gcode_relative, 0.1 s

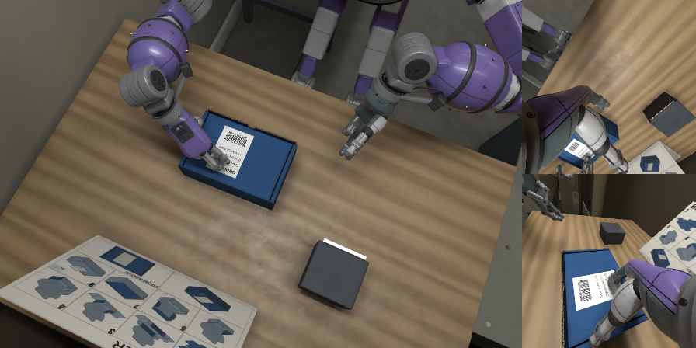R 573 -193 902, -31 11 -94, 62 78 -11, 96, tips 15 -12 123, 24 105 125, 6 106 125, -10 40 66. L 514 104 989, 89 -29 -36, 36 -3 93, 96, tips 15 12 123, 23 -104 125, 6 -106 126, -10 -40 66. Base. Camera 850 54 1792, -27 -12 -96, -38 92 -1

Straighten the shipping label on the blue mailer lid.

T1 G91 G1 X0.0 Y0.0 Z0.0 A0.0 B0.0 C0.0 S95.5
